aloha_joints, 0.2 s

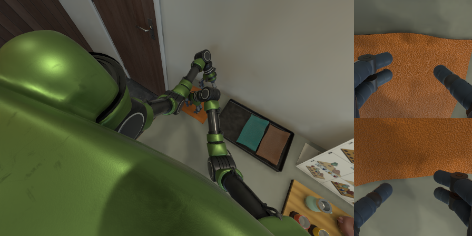R joints -42 22 85 31 -78 133, 467 205 83, 0 5 -100, 1 -100 -5, 50, tips 0 -34 146, 12 33 147, -12 33 147. L joints 7 35 64 44 -101 92, 670 212 81, 0 -6 -100, 1 -100 6, 50, tips 0 34 146, 12 -33 146, -12 -33 147. Torso joints 604. Base. Head 37 65. Camera 83 39 807, 33 25 -91, 61 -80 0
[0.126, 0.614, 1.126, 0.772, -1.769, 1.602, 0.39, 0.000, 0.034, 0.146, 0.012, -0.033, 0.146, -0.012, -0.033, 0.147, -0.728, 0.392, 1.492, 0.549, -1.365, 2.322, 0.40, 0.000, -0.034, 0.146, 0.012, 0.033, 0.147, -0.012, 0.033, 0.147, 0.604, 0.000, 0.000, 0.000, 0.651, 1.140]

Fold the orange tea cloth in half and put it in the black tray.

[0.130, 0.614, 1.123, 0.761, -1.770, 1.594, 0.39, 0.000, 0.034, 0.146, 0.012, -0.033, 0.146, -0.012, -0.033, 0.147, -0.740, 0.404, 1.466, 0.545, -1.346, 2.324, 0.40, 0.000, -0.035, 0.146, 0.012, 0.033, 0.147, -0.012, 0.033, 0.147, 0.604, 0.000, 0.000, 0.000, 0.651, 1.140]
